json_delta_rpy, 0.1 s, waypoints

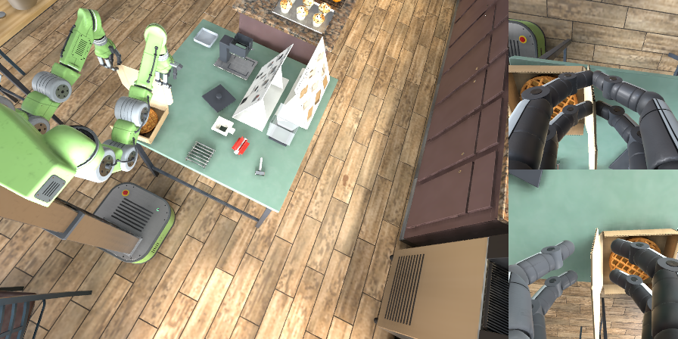R 619 -81 1029, 1 1 -100, -99 -11 -1, 36, tips 18 -26 146, 18 26 147, -18 26 147, -18 -26 147. L 584 215 986, 1 0 -100, 99 11 1, 0, tips 18 4 145, 18 -5 145, -18 -5 145, -18 7 146. Base. Camera -22 -723 2064, 38 7 -92, 43 -89 11

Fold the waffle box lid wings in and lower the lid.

{"right": {"position": {"x": 0.4, "y": 0.6, "z": -14.8}, "rotation": {"roll": 0.1, "pitch": 0.1, "yaw": -0.3}, "grip": 0.21, "thumb": {"thumb_x": 0.0, "thumb_y": 1.0, "thumb_z": -1.0}, "index": {"index_x": 0.0, "index_y": -3.0, "index_z": -1.0}, "middle": {"middle_x": 0.0, "middle_y": -2.0, "middle_z": -1.0}, "ring": {"ring_x": 0.0, "ring_y": 3.0, "ring_z": -1.0}}, "left": {"position": {"x": 0.0, "y": -0.1, "z": -0.1}, "rotation": {"roll": 0.0, "pitch": -0.3, "yaw": 0.0}, "thumb": {"thumb_x": 0.0, "thumb_y": -23.0, "thumb_z": -14.1}, "index": {"index_x": 0.0, "index_y": 33.0, "index_z": -23.0}, "middle": {"middle_x": 0.0, "middle_y": 33.5, "middle_z": -23.5}, "ring": {"ring_x": 0.0, "ring_y": -34.5, "ring_z": -23.5}}, "base": {"forward": 0.0, "left": 0.5, "turn_left": 0.0}}
